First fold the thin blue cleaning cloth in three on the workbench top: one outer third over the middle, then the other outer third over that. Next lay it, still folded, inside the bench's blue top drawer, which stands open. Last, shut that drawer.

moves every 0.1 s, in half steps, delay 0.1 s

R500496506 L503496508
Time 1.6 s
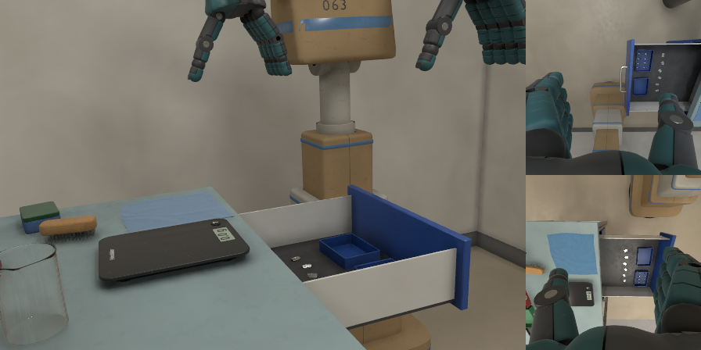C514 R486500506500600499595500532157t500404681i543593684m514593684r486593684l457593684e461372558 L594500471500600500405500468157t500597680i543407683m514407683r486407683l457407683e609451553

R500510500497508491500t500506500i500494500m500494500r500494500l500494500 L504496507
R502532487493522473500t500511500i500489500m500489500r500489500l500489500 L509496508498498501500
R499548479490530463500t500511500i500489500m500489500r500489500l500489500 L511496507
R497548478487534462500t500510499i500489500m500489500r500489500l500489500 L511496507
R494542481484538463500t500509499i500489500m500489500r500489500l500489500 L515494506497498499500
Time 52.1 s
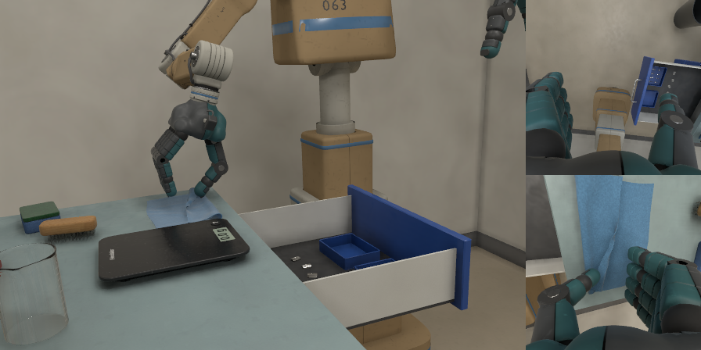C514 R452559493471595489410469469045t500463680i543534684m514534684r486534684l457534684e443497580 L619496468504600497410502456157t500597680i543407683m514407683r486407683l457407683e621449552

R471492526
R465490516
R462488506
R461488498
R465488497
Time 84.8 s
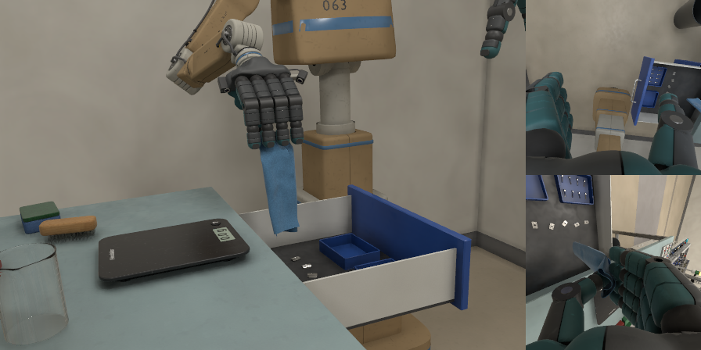C514 R502533466522571433522429433000t500483680i543504684m514504684r486504684l457504684e448502583 L619496468504600497410502456157t500597680i543407683m514407683r486407683l457407683e621449552

R501496502500498500500
hold
hold
hold
R501496502
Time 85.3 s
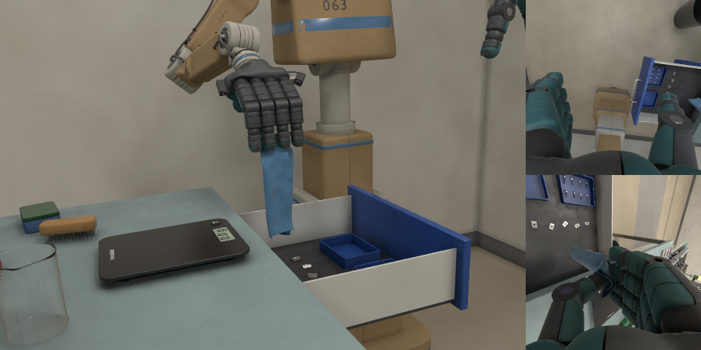C514 R502534465523571433523430433000t500483680i543504684m514504684r486504684l457504684e447501582 L619496468504600497410502456157t500597680i543407683m514407683r486407683l457407683e621449552

R501496502
hold
R501496502
hold
hold
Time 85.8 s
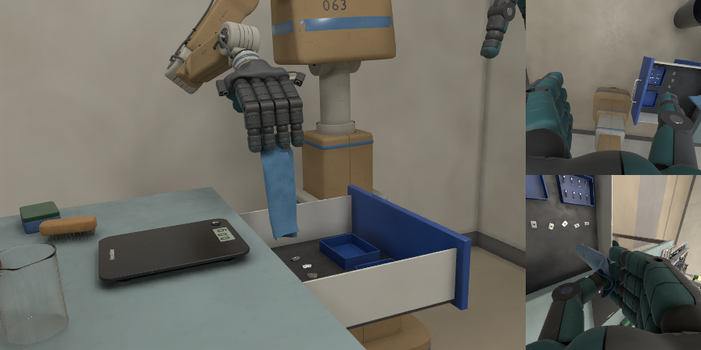C514 R502534465523571433523429433000t500483680i543504684m514504684r486504684l457504684e447501582 L619496468504600497410502456157t500597680i543407683m514407683r486407683l457407683e621449552

hold
R508516480
R517538456
R524548446
R527546447
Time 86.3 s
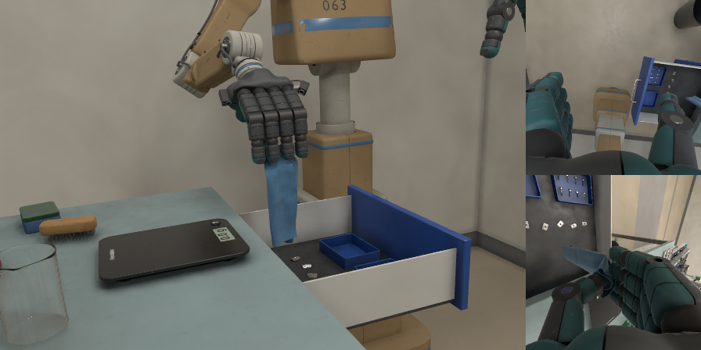C514 R505541457523571434523430433000t500483680i543504684m514504684r486504684l457504684e456506577 L619496468504600497410502456157t500597680i543407683m514407683r486407683l457407683e621449552

R525544448
R522546451
R520550458
R517552463
R511554475
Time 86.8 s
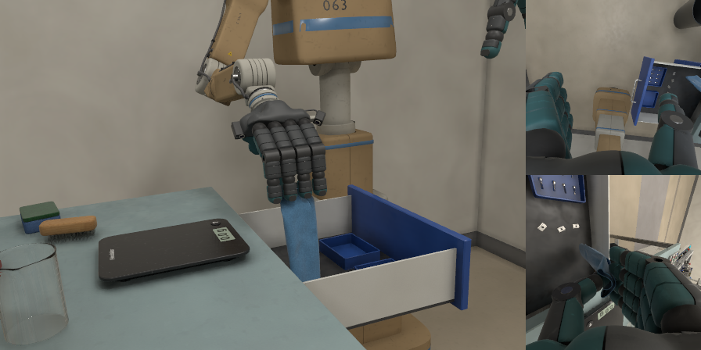C514 R510555444523571434523430433000t500483680i543504684m514504684r486504684l457504684e471509568 L619496468504600497410502456157t500597680i543407683m514407683r486407683l457407683e621450552

R507552489
R499544509
R493532523
R489528535
R489524542
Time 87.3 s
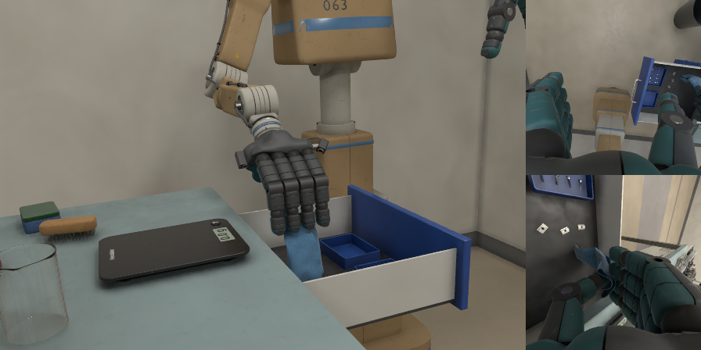C514 R510568446523571433523430433000t500483680i543504684m514504684r486504684l457504684e473512571 L619496468504600497410502456157t500597680i543407683m514407683r486407683l457407683e621450552

R487526544
R485528545
R485530545
R487532544503500501500
R487536544505500503500
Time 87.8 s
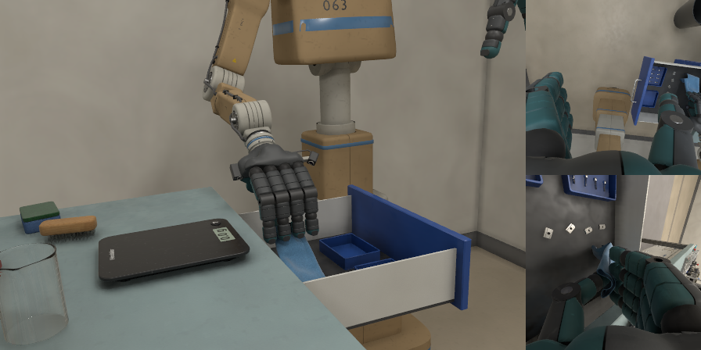C514 R506576457523571434523430432000t500483680i543504684m514504684r486504684l457504684e471515582 L619496468504600497410502456157t500597680i543407683m514407683r486407683l457407683e621449552

R489538542507500502500
R488540540507500502500
R489542537508500504500
R490540535509500503500
R492540532511500503500
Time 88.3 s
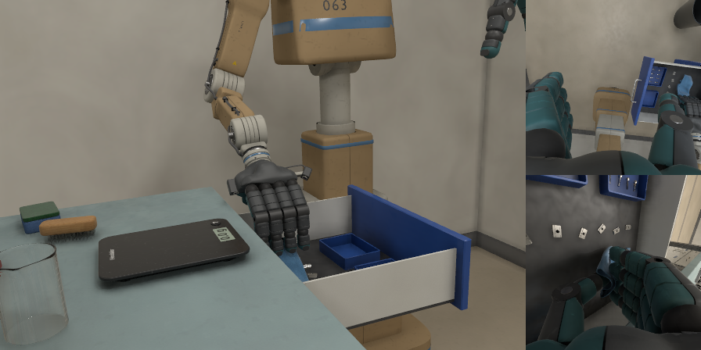C514 R503588467521576439524435428000t500483680i543504684m514504684r486504684l457504684e471516587 L619496468504600497410502456157t500597680i543407683m514407683r486407683l457407683e621449552

R490538528512500504500
R492536526510500505500
R493534523509500503500
R495532523509500503500
R499516515
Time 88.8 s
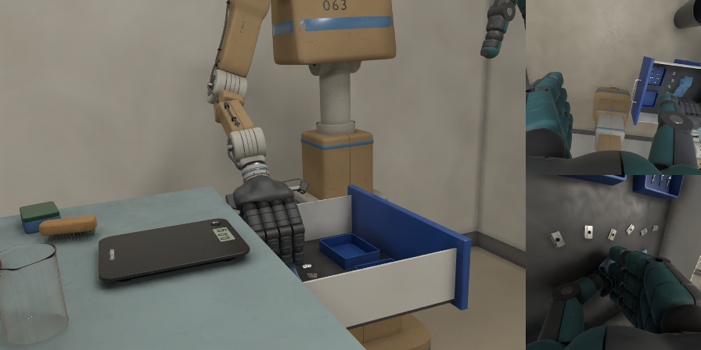C514 R500600473519583447526444422000t500483680i543504684m514504684r486504684l457504684e473517587 L619496468504600497410502456157t500597680i543407683m514407683r486407683l457407683e621449552

hold
R501496502
hold
hold
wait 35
R503474501495500497500
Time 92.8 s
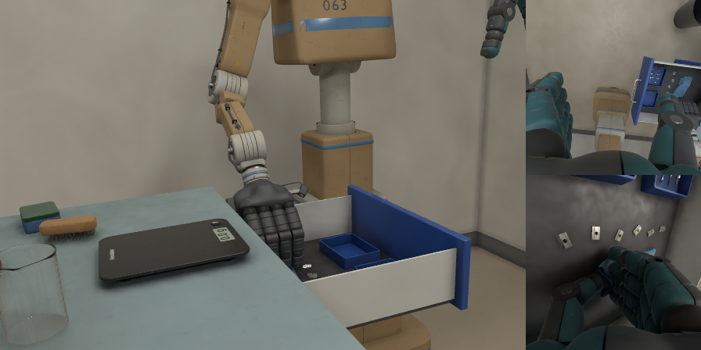C514 R500600474518583447527444421000t500483680i543504684m514504684r486504684l457504684e473517587 L619496468504600497410502456157t500597680i543407683m514407683r486407683l457407683e621449552

R503454497491500497500
R503446495488500496500
R504448492488500496500
R505450490486500496500
R507450483486500496500
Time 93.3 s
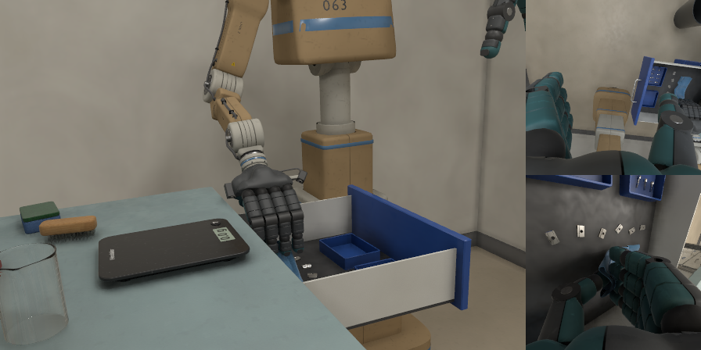C514 R501589472521577440525436427000t500483680i543504684m514504684r486504684l457504684e470516591 L619496469504600497410502456157t500597680i543407683m514407683r486407683l457407683e621449552

R508454480488500496500
R510454478488500496500
R511454477486500496500
R510458480486500496500
R507472489
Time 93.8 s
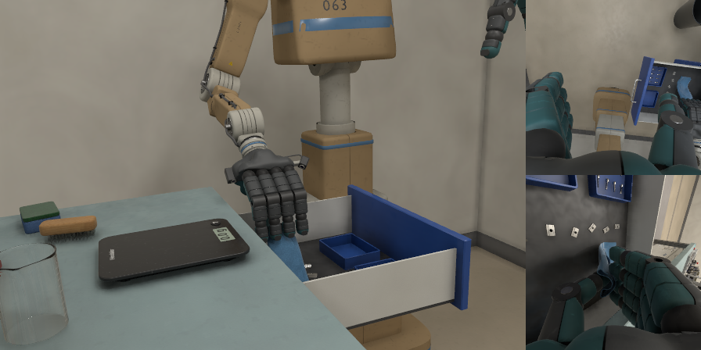C514 R503577465524568430522426436000t500483680i543504684m514504684r486504684l457504684e467515591 L619496468504600497410502456157t500597680i543407683m514407683r486407683l457407683e621449552

hold
R501496502
hold
hold
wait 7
R494506519504500501500
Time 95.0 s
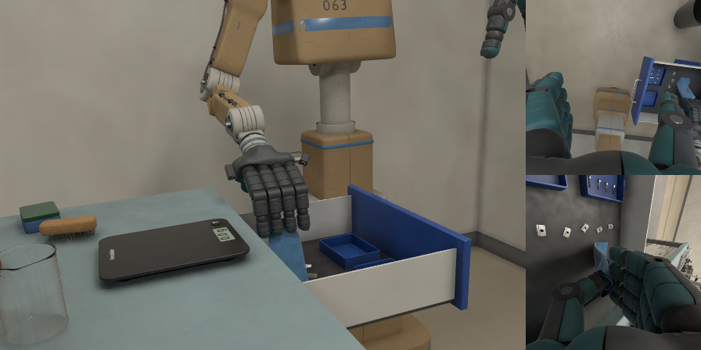C514 R503576464524567430521426436000t500483680i543504684m514504684r486504684l457504684e467515591 L619496468504600497410502456157t500597680i543407683m514407683r486407683l457407683e621449552

R489516535509500503500
R484524541515500506500
R489524535515500506500
R490530533516500505500
R491536530517500507500
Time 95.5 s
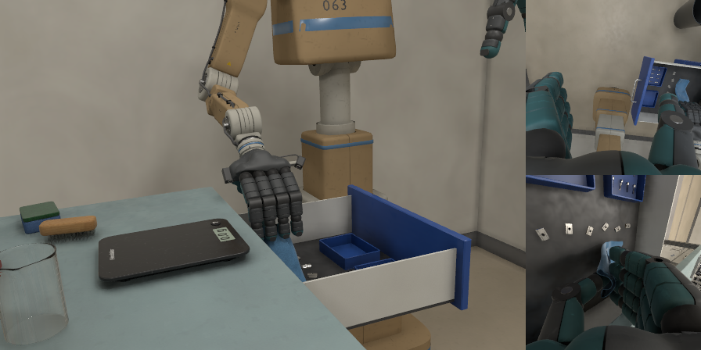C514 R500582473521575437524434429000t500483680i543504684m514504684r486504684l457504684e466515594 L619496469504600497410502456157t500597680i543407683m514407683r486407683l457407683e621449552

R494536525517500507500
R495536523519500506500
R496536518519500506500
R497536516516500505500
R498534513512500504500
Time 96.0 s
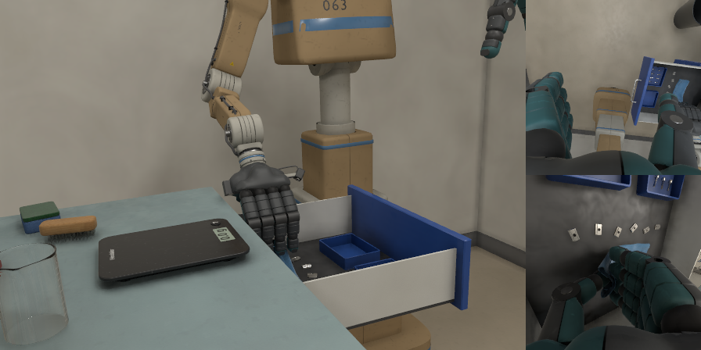C514 R498593478517585451527448419000t500483680i543504684m514504684r486504684l457504684e469516591 L619496468504600497410502456157t500597680i543407683m514407683r486407683l457407683e621449552

R499528509509500503500
R500514506
hold
hold
hold
hold
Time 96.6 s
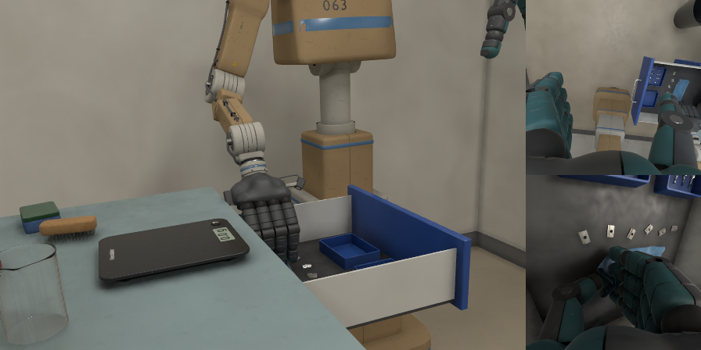C514 R498599480515588456528453416000t500483680i543504684m514504684r486504684l457504684e471516589 L619496468504600497410502456157t500597680i543407683m514407683r486407683l457407683e621449552

R499494503505500503500t500522489
R499494504512500504500t500513493i500500498m500500498r500500498l500500498
R499494504515500506500t500494498i500512499m500517500r500517500l500512499
R498494507515500506500t500481500i500528500m500524500r500524500l500528500
R500494506514500504500t500477502i500524501m500521500r500521500l500524501
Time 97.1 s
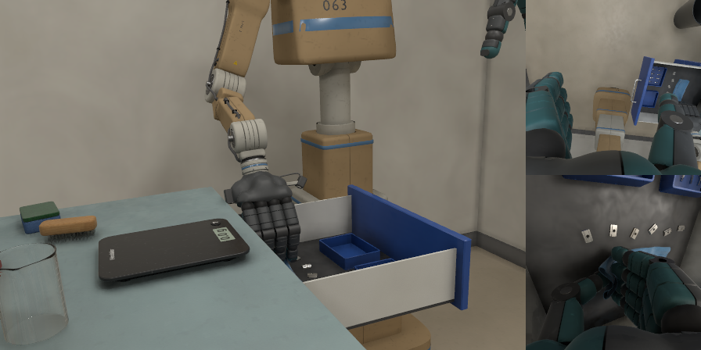C514 R497599481512593464530462412010t500480679i543516683m514516683r486516683l457516683e472516584 L619496468504600497410502456157t500597680i543407683m514407683r486407683l457407683e621449552

R500496506514500504500t500482502i500519500m500516500r500516500l500519500
R499498509515500506500m500510500r500510500
R499496509515500506500
R498496513515500506500
R497492516512500504500
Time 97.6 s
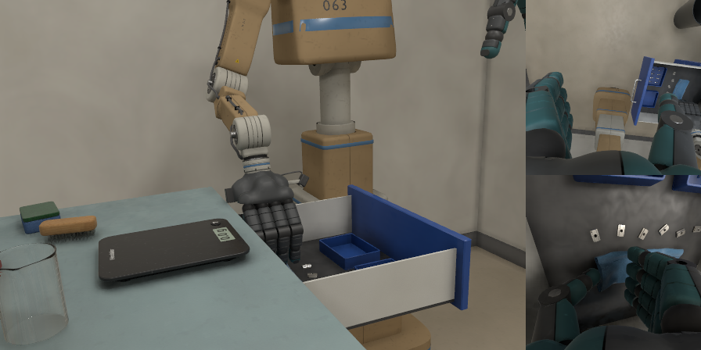C514 R497599483508597477531475408045t500463680i543534683m514534683r486534683l457534683e474515578 L619496468504600497410502456157t500597680i543407683m514407683r486407683l457407683e621449552

R499474515508500504500
R504450511 L501496508
R506438506498500501500
R508438504497500499500
R511438501495500497500
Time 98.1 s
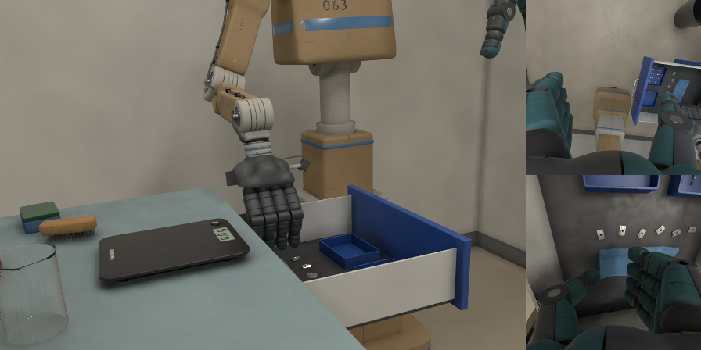C514 R497588485507597479531478408046t500463680i543534683m514534683r486534683l457534683e471514580 L619496468504600497410502456157t500597680i543407683m514407683r486407683l457407683e621449552

R513434500495500497500
R513432502495500497500
R513432500495500497500
R509456501
hold
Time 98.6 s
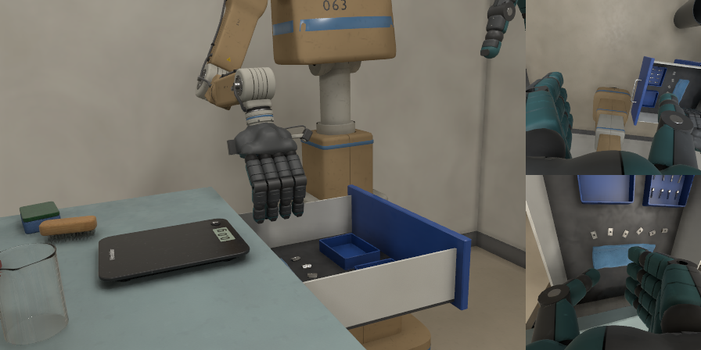C514 R500572485509596474531473409046t500463680i543534683m514534683r486534683l457534683e466512581 L619496468504600497410502456157t500597680i543407683m514407683r486407683l457407683e621449552

hold
hold
R536478494503494495500
R570462488508488491500
R590458485510486491500
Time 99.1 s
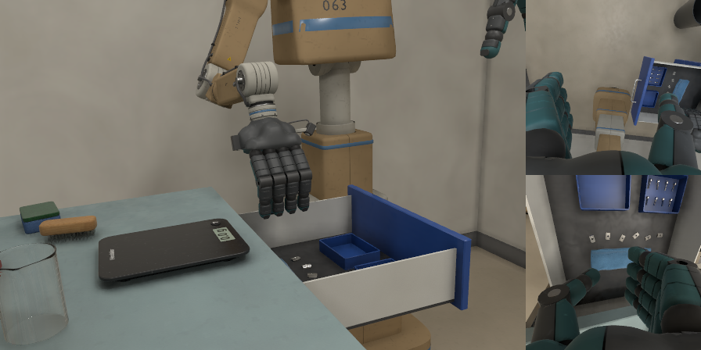C514 R507568483513596477534474410046t500463680i543534683m514534683r486534683l457534683e470513577 L619496468504600497410502456157t500597680i543407683m514407683r486407683l457407683e621449552

R590466491510488491500
R592472497512488492500
R592478503512490492500
R595484507512490492500
R596488510513490494500
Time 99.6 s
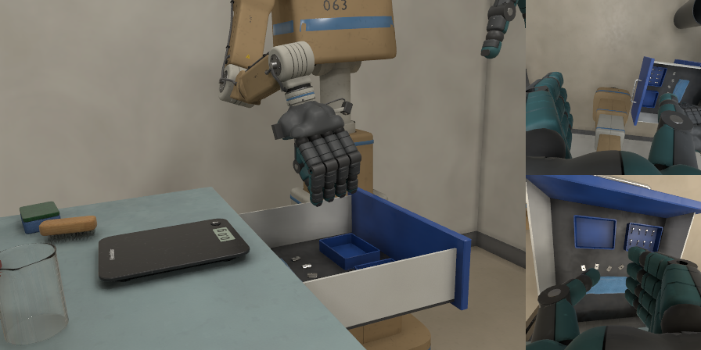C514 R532563482523597490541481411046t500463680i543534683m514534683r486534683l457534683e487513566 L619496468504600497410502456157t500597680i543407683m514407683r486407683l457407683e621449552

R597490514513490494500
R599494518513490494500
R599496520513490494500
R598494522511492494500
R597492527507494496500
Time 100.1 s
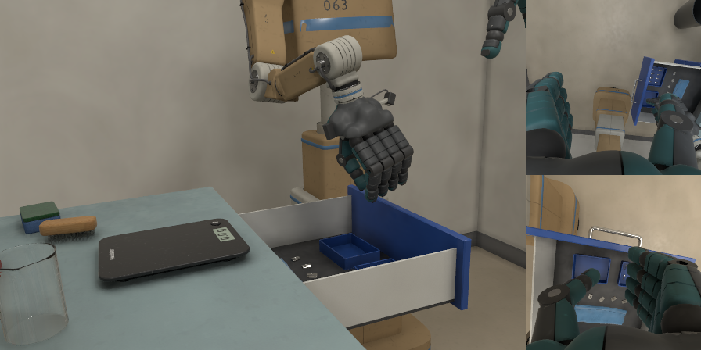C514 R556562486527596503548489413046t500463680i543534683m514534683r486534683l457534683e503512561 L619496468504600497410502456157t500597680i543407683m514407683r486407683l457407683e621449552

R598492529
R597492533501498497500
R594496534
R585510533499498498500
R573528529499498496500
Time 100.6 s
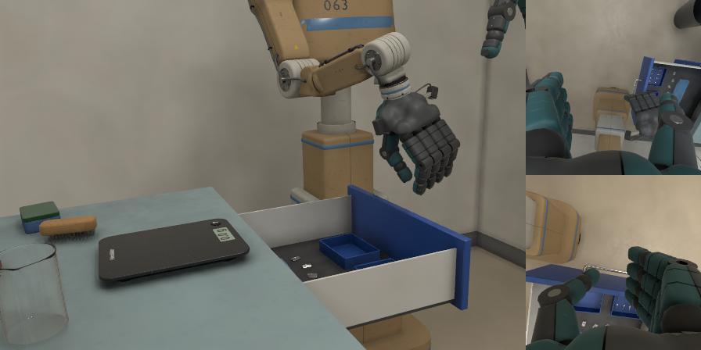C514 R584562494529595506551490414046t500463680i543534683m514534683r486534683l457534683e526510564 L619496468504600497410502456157t500597680i543407683m514407683r486407683l457407683e620449552

R544554519
R518574509
R499584504
R496582501
R494578500
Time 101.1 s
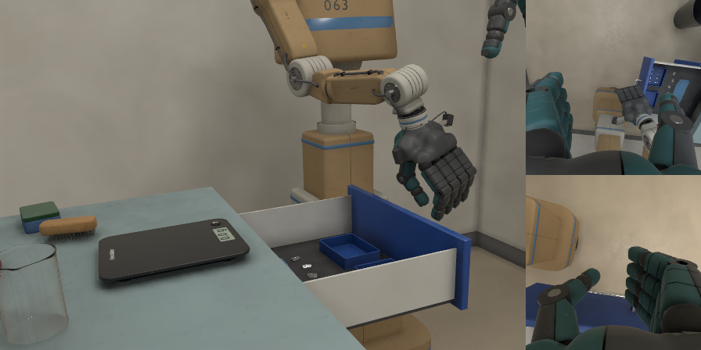C514 R591580497530595507551490415046t500463680i543534683m514534683r486534683l457534683e530509565 L619496468504600497410502456157t500597680i543407683m514407683r486407683l457407683e620449552

R489572499
R471552495
R458528489
R465508490
hold
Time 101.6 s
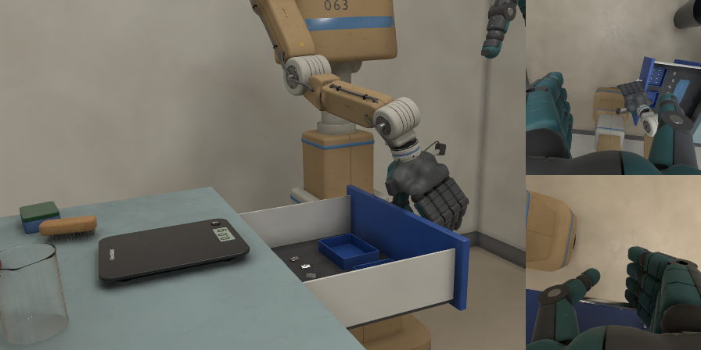C514 R586594494530595506551489415046t500463680i543534683m514534683r486534683l457534683e526509562 L619496469504600497410502456157t500597680i543407683m514407683r486407683l457407683e621449552

hold
hold
R473500494499500503500
R447500486497502503500
R428502480495502504500
